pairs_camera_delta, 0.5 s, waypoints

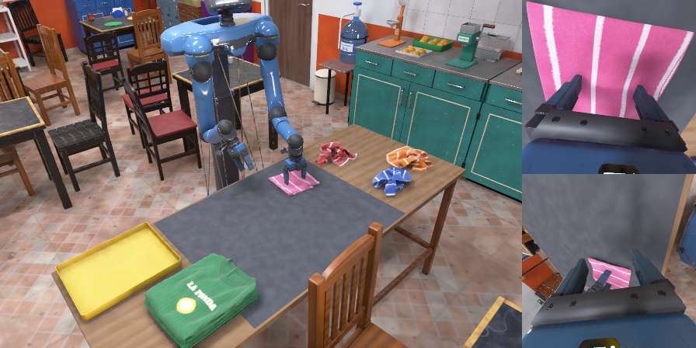R -72 -30 1936, 45 86 23, -54 6 84, 80. L 176 26 2041, 4 83 56, 87 -30 38, 94. Base. Camera 1981, -3 -83 -56

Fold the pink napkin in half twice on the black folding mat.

R: position x=+0 y=+0 z=+0 rotation rx=+0.0 ry=+0.2 rz=+0.1 | L: position x=-9 y=+1 z=+1 rotation rx=-0.8 ry=-16.8 rz=-10.9 grip=+1 | base forward=+0 left=+0 turn_left=+0.0
